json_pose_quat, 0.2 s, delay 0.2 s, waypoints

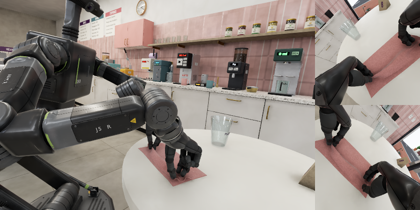R 509 -372 16, 0 0 -100, 78 63 0, 14, tips 15 32 124, 24 62 125, 6 61 125, -10 41 63, -21 39 57. L 441 -205 16, -5 -5 -100, -95 -32 6, 0, tips 15 -40 126, 24 -50 126, 7 -51 126, -11 -43 56, -22 -42 51. Camera 425 -795 279, 4 98 -18, 100 -3 7
{"right": {"position": [0.509, -0.372, 0.016], "rotation": [0.001, -0.430, -0.903, 0.000], "gripper": 0.014, "thumb": [0.015, 0.032, 0.124], "index": [0.024, 0.062, 0.125], "middle": [0.006, 0.061, 0.125], "ring": [-0.010, 0.041, 0.063], "little": [-0.021, 0.039, 0.057]}, "left": {"position": [0.441, -0.205, 0.016], "rotation": [0.033, 0.813, -0.582, -0.004], "gripper": 0.000, "thumb": [0.015, -0.040, 0.126], "index": [0.024, -0.050, 0.126], "middle": [0.007, -0.051, 0.126], "ring": [-0.011, -0.043, 0.056], "little": [-0.022, -0.042, 0.051]}}

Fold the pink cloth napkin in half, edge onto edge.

{"right": {"position": [0.514, -0.368, 0.015], "rotation": [0.006, -0.430, -0.903, 0.007], "gripper": 0.000, "thumb": [0.016, 0.046, 0.120], "index": [0.023, 0.055, 0.123], "middle": [0.005, 0.055, 0.122], "ring": [-0.010, 0.041, 0.058], "little": [-0.021, 0.040, 0.054]}, "left": {"rotation": [0.033, 0.813, -0.582, -0.002], "thumb": [0.017, -0.061, 0.119], "index": [0.022, -0.042, 0.122], "middle": [0.006, -0.043, 0.122], "ring": [-0.011, -0.044, 0.055]}}
